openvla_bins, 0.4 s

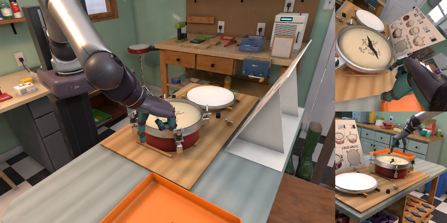R -23 60 604, 5 86 50, 90 -25 35, 55, tips 15 -1 124, 18 94 125, 6 43 74, -9 40 66, -21 39 59. Base. Camera 469, -5 -86 -50

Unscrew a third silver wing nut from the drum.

133 131 122 128 128 128 137 128 128 128 126 128 128 128 128 128 128 128 128 128 128 128 128 128 128
